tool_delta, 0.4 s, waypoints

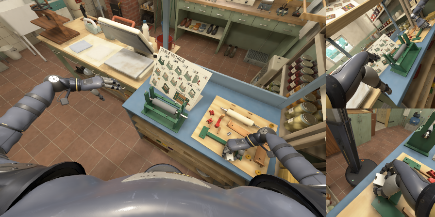R 382 720 111, -9 89 -44, -98 1 22, 31, tips 15 15 124, 15 78 125, 6 43 75, -10 40 66, -22 39 60. L -282 495 398, 41 90 15, -84 44 -33, 96, tips 15 12 123, 21 -106 124, 4 -106 125, -13 -107 122, -28 -104 102. Base. Camera 746, 0 85 52, 100 0 0

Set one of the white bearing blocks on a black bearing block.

R500500500500500500492t500505500i500495500m500500500r500500501l500500501 L500500500
